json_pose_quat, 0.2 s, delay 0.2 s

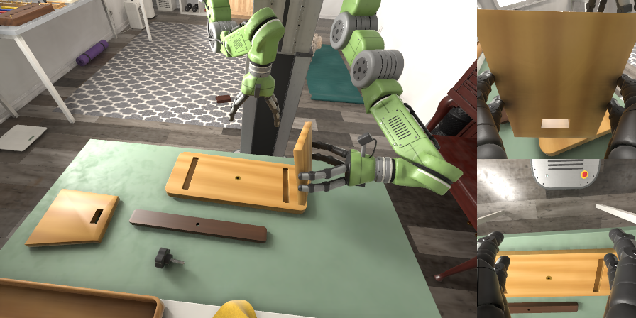R 312 -64 138, 0 0 -100, 0 100 0, 126, tips 18 -74 147, 18 74 147, -18 74 147, -18 -74 147. L 498 90 146, -21 -93 -31, -93 28 -22, 126, tips 18 79 143, 18 -80 143, -18 -76 145, -18 75 145. Base. Camera 893 -55 572, -67 -6 -74, -13 99 4
{"right": {"position": [0.312, -0.064, 0.138], "rotation": [0.001, 0.000, -1.000, 0.000], "gripper": 0.126, "thumb": [0.018, -0.074, 0.147], "index": [0.018, 0.074, 0.147], "middle": [-0.018, 0.074, 0.147], "ring": [-0.018, -0.074, 0.147]}, "left": {"position": [0.498, 0.090, 0.146], "rotation": [0.414, 0.429, -0.685, 0.419], "gripper": 0.126, "thumb": [0.018, 0.079, 0.143], "index": [0.018, -0.080, 0.143], "middle": [-0.018, -0.076, 0.145], "ring": [-0.018, 0.075, 0.145]}, "base": [0.000, 0.000, 0.000]}

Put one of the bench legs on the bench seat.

{"right": {"position": [0.312, -0.065, 0.138]}, "left": {"position": [0.480, 0.068, 0.145], "rotation": [0.465, 0.477, -0.579, 0.471], "thumb": [0.018, 0.044, 0.151], "index": [0.018, -0.023, 0.150], "middle": [-0.018, -0.021, 0.150], "ring": [-0.018, 0.018, 0.149]}}
